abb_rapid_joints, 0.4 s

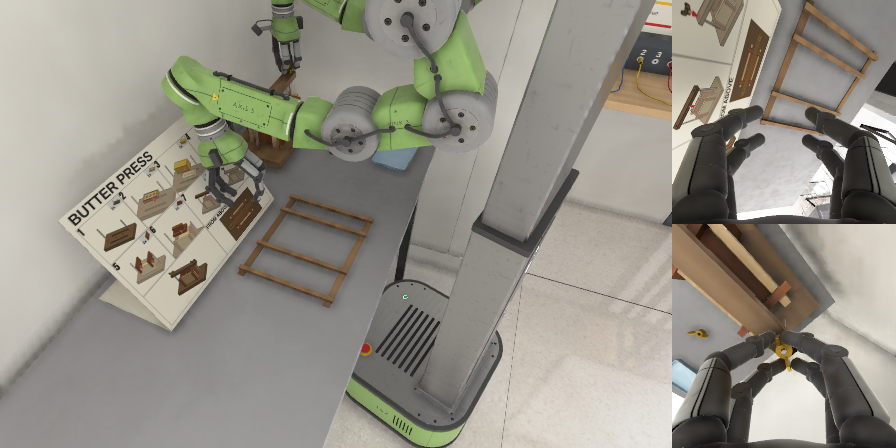R joints -6 43 6 55 132 132 163, 648 -141 170, 0 0 -100, 90 -43 0, 4, tips 18 -16 145, 18 4 145, -18 15 146, -18 -4 145. L joints 20 -31 88 43 66 -157 83, 376 308 160, -27 -7 -96, -78 -57 26, 46, tips 18 30 146, 18 -31 147, -18 -31 146, -18 31 146. Torso joints 803. Base. Camera -200 742 819, 41 -54 -74, -79 -61 0
T_ROB_R: MoveAbsJ [-5.6,42.6,6.4,55.4,132.0,131.5,163.4], vmax, fine, tool0;
T_ROB_R: g_MoveTo 3.8;
T_ROB_R: Set_thumb [18.3,-15.5,145.2];
T_ROB_R: Set_index [18.4,4.2,145.3];
T_ROB_R: Set_middle [-18.4,15.5,145.8];
T_ROB_R: Set_ring [-18.4,-4.2,145.1];
T_ROB_L: MoveAbsJ [19.6,-30.8,88.0,43.1,66.4,-156.9,83.2], vmax, fine, tool0;
T_ROB_L: g_MoveTo 45.6;
T_ROB_L: Set_thumb [18.5,30.5,146.2];
T_ROB_L: Set_index [18.4,-31.2,146.8];
T_ROB_L: Set_middle [-18.4,-30.7,146.3];
T_ROB_L: Set_ring [-18.4,30.5,146.1];
Set_torso [803.4];
Set_base [0.0,0.0,0.0];

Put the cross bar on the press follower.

T_ROB_R: g_MoveTo 44.7;
T_ROB_R: Set_thumb [18.3,-31.9,145.9];
T_ROB_R: Set_index [18.4,28.8,146.5];
T_ROB_R: Set_middle [-18.4,30.2,146.5];
T_ROB_R: Set_ring [-18.4,-29.5,145.9];
T_ROB_L: g_MoveTo 45.7;
T_ROB_L: Set_thumb [18.5,30.6,146.2];
T_ROB_L: Set_index [18.4,-31.8,146.1];
T_ROB_L: Set_middle [-18.4,-30.8,146.3];
T_ROB_L: Set_ring [-18.4,30.7,146.1];
